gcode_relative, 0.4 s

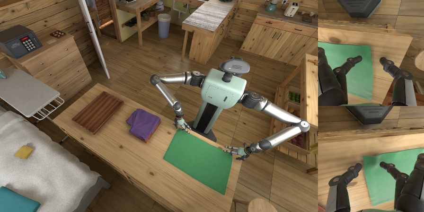R 370 -188 31, 10 23 -97, -1 97 23, 43, tips 0 -31 145, 23 102 129, 0 29 147, -23 102 129. L 377 342 32, 9 -24 -97, 4 97 -24, 42, tips 0 31 145, 23 -102 129, 0 -29 147, -23 -102 129. Base. Camera 1088 -38 1312, -53 -29 -80, -50 87 2

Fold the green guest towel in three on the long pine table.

T1 G91 G1 X3.3 Y-6.3 Z39.6 A-2.6 B2.7 C-0.5 S42.3
T1 M100 (thumb) 0.0 1.5 -0.1
T2 G91 G1 X0.7 Y5.9 Z38.4 A1.4 B1.1 C0.0 S42.8
